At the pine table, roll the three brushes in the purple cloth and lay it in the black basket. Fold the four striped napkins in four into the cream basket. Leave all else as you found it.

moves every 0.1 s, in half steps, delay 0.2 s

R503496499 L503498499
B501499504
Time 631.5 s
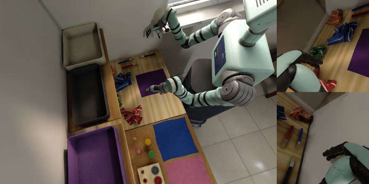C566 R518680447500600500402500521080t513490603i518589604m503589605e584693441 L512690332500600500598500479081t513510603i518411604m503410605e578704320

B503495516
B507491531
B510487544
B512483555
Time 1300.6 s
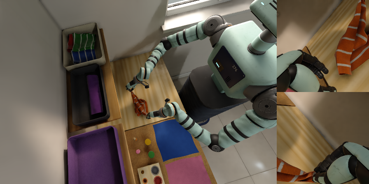C566 R469713347486599496405485471000t511530605i517541605m504540606e538670418 L508718299492600499598508516028t513481605i518441605m503441605e591686254

L495508515499486504500
hold
hold
hold
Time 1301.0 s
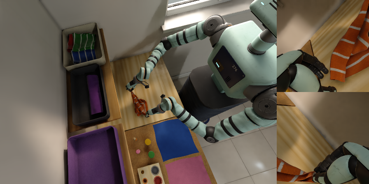C566 R469713348486599496405485471000t511529605i517541605m504540606e538670418 L506722303490599497594510531028t513481605i518441605m503441605e589689264

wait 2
L503498499
hold
L501498498
hold
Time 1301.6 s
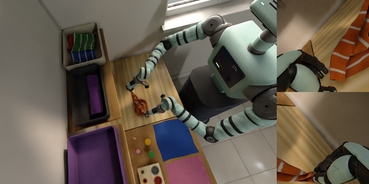C566 R469713348486599496405485471000t511529605i517541605m504540606e538670418 L506722303490599496594511532028t513481605i518441605m503441605e589689264

L503496499
L502496501500498500500t500502500i500498500m500498500
L497498503499488504500t500507500i500492500m500492500e494500513
L494500506495478509500t500509500i500491500m500491500
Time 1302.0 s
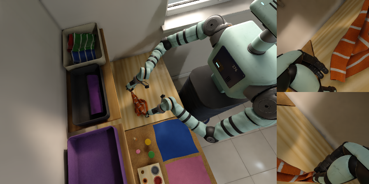C566 R469713348486599496405485471000t511529605i517541605m504540606e538670418 L506722303490599496594511532028t513481605i518441605m503441605e589689264

L491502508494476511500t500507500
L490502509494474513500
L492502510494474513500
L495500509494476511500
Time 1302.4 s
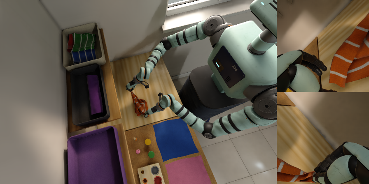C566 R469713347486599496405485471000t511530605i517541605m504540606e538670418 L504723304486599493588516544043t513489605i518433605m503432605e588690269

L497498503
L500498500499496502500
hold
hold
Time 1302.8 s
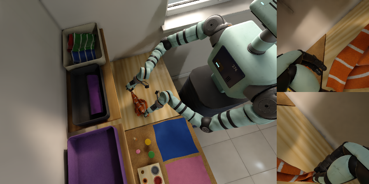C566 R469713348486599496405485471000t511529605i517541605m504540606e538670418 L502723306480597486579524557046t513490605i518432605m503431605e587691277

L497504501
L493510502
L490510503
L491510501
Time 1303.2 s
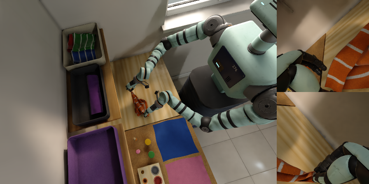C566 R470713348486599496405485471000t511529605i517541605m504540606e538670418 L501725306480597486579524557046t513490605i518432605m503431605e587691278

L494510498
L497510497
L497512497
L497510495
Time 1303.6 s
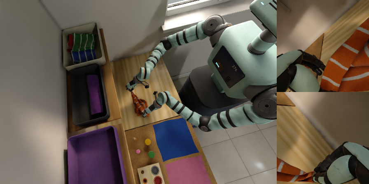C566 R469713348486599496405485471000t511529605i517541605m504540606e538670418 L499728306480597486579524557046t513490605i518432605m503431605e585690279

L496504492e490492492
L493500489e486490491
L490498486
L489496488
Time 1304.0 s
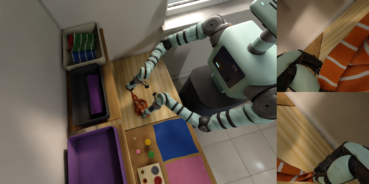C566 R469713348486599496405485471000t511530605i517541605m504540606e538670418 L497730305480597486579524557046t513490605i518432605m503431605e584689278

L489496488
L492496487
L492496487
L492498487
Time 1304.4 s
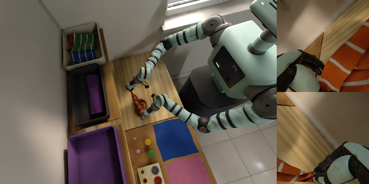C566 R469713348486599496405485471000t511530605i517541605m504540606e538670418 L495730302480597486579524557046t513490605i518432605m503431605e582687277

L492498487
L490496486
L489496488
L491496489
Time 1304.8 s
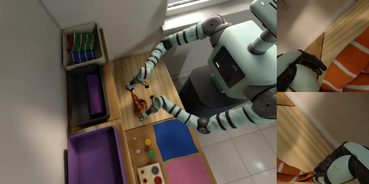C566 R469713348486599496405485471000t511529605i517541605m504540606e538670418 L492730299480597486579524557046t513490605i518432605m503431605e581686275

L491496489
L492496487
L492496487
L492496487
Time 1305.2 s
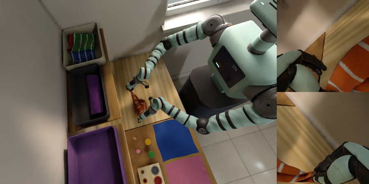C566 R469713348486599496405485471000t511530605i517541605m504540606e538670418 L490730297480597486579524557046t513490605i518432605m503431605e579685275

L492496487
L491496489
L491488489
L491478490
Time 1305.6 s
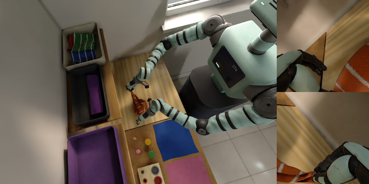C566 R469713348486599496405485471000t511530605i517541605m504540606e538670418 L487730294480597486579524557046t513490605i518432605m503431605e578684274

L492472491
L498472493
L520478505504502495500e504502489
L543484517508504488500
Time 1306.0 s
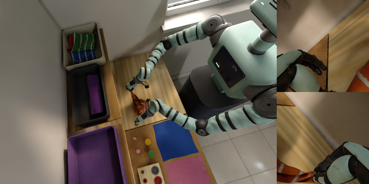C566 R469713348486599496405485471000t511530605i517541605m504540606e538670418 L485726292480597486579524557046t513490605i518432605m503431605e577682272

L552486520510504484500
L552486520509504486500
L534492512505502491500
hold
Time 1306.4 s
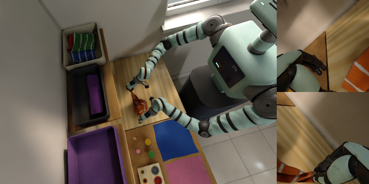C566 R469713348486599496405485471000t511530605i517541605m504540606e538670418 L492723295487599491581515556046t513490605i518432605m503431605e581685271

L502498501
hold
Lt500496500i500503500m500503500
L496502505503500497500t500494500i500505500m500508500
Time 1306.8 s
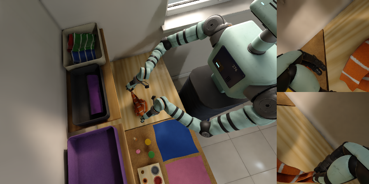C566 R469713348486599496405485471000t511530605i517541605m504540606e538670418 L497722297491599494582511556046t513490605i518432605m503431605e583687271

L490506509506500494500m500505500
L488508511504498493500t500495500i500505500m500505500
L490510511504498493500t500496500i500505500m500504500
L490510509506498494500t500496500i500505500
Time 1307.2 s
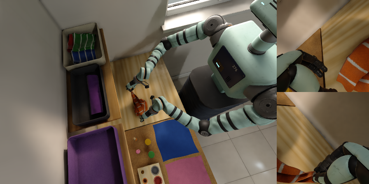C566 R470713348486599496405485471000t511530605i517541605m504540606e538670418 L495724298494600496583507556036t513485605i518436605m503437605e581686272

L491508508506498494500t500496499m500501500
L494502504t501488497i499508498m501504499
Lt500498500i500502500m500501500
Lt500501500i500499500
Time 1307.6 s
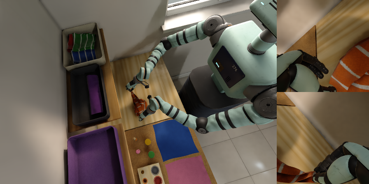C566 R469713348486599496405485471000t511530605i517541605m504540606e538670418 L492726300500600500582500558027t513480604i518441605m503440605e578684276

Lt499505501
L503500499
L503506499
L501512498
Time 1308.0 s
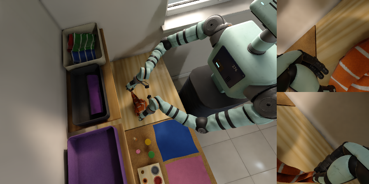C566 R469713348486599496405485471000t511530605i517541605m504540606e538670418 L492726300499600500582500557025t513479604i518442605m503442605e577683276

L501516498
L500516500
L500516500
L500514500
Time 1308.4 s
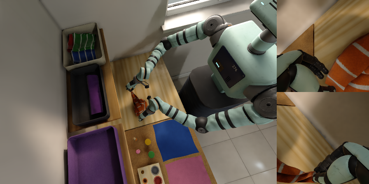C566 R469713348486599496405485471000t511530605i517541605m504540606e538670418 L492730300499600500582500558026t513480604i518442605m503442605e577683276

L502508501
hold
L503500499
Lt501501501
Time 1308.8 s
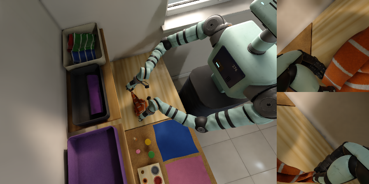C566 R470713348486599496405485471000t511530605i517541605m504540606e538670418 L492733300499600500582500557025t512479604i518442605m503442605e577683277

Lt501499501i500502500m500502500
Lt501496500i500504500m500505500
Lt501495500i500504500
Lt501495500i500505500m500505500
Lt500495500i500505500m500505500
Lt500496500i500505500m500505500
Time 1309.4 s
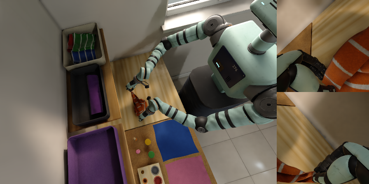C566 R470713348486599496405485471000t511530605i517541605m504540606e538670418 L492732300499600500582500557020t512478604i518445605m503445605e577683277

Lt500495500i500505500m500505500
Lt500495500i500505500m500505500
Lt500494500i500505500m500505500
Lt500494500i500506500m500505500
